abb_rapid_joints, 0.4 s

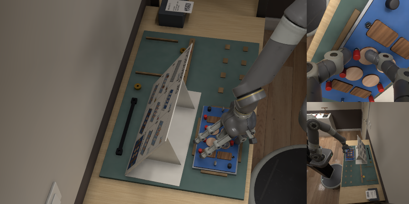R joints -30 17 18 134 -28 30 11, 340 280 53, 10 2 -100, 69 72 8, 21, tips 0 -23 175, 30 124 157, 0 22 178, -30 124 157. Torso joints 729. Base. Camera 86 1221 1487, 32 -53 -78, -88 -47 -4
MoveAbsJ [-30.4,17.5,18.0,134.5,-27.6,29.5,11.5], vmax, fine, tool0;
g_MoveTo 21.1;
Set_thumb [0.0,-22.8,175.2];
Set_index [30.3,124.4,156.9];
Set_middle [0.0,21.6,177.9];
Set_ring [-30.3,124.4,157.1];
Set_torso [729.1];
Set_base [0.0,0.0,0.0];

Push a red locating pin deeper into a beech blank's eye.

MoveAbsJ [-30.2,17.8,18.0,134.2,-27.4,30.1,11.1], vmax, fine, tool0;
g_MoveTo 21.6;
Set_thumb [0.0,-23.4,175.4];
Set_index [30.3,124.2,157.2];
Set_middle [0.0,21.2,177.8];
Set_ring [-30.3,124.5,157.0];
Set_base [-0.1,0.0,0.0];
